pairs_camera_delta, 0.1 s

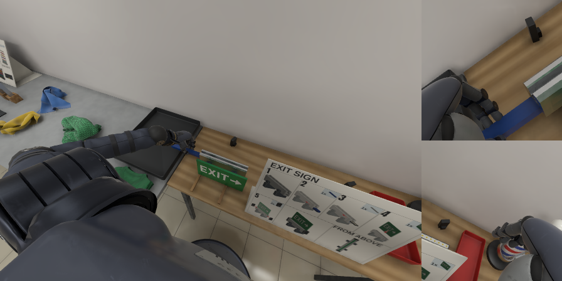R 545 168 297, 0 62 79, 56 -65 51, 96, tips 15 -12 123, 21 106 124, 4 106 125, -13 107 122, -28 104 102. L -103 44 783, 13 67 73, -51 68 -52, 15, tips 15 -30 125, 24 -61 125, 6 -59 125, -10 -43 56, -22 -42 51. Base. Head 34 52. Camera 706, 0 -62 -79

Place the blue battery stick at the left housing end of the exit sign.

R: position x=+0 y=+0 z=+0 | L: position x=+15 y=+4 z=-5 rotation rx=+0.1 ry=+0.2 rz=+0.3 grip=-14 thumb thumb_x=+1 thumb_y=-18 thumb_z=-6 index index_x=-1 index_y=+8 index_z=-2 middle middle_x=+0 middle_y=+9 middle_z=-4 ring ring_x=+0 ring_y=+0 ring_z=+0 little little_x=+0 little_y=+0 little_z=+0
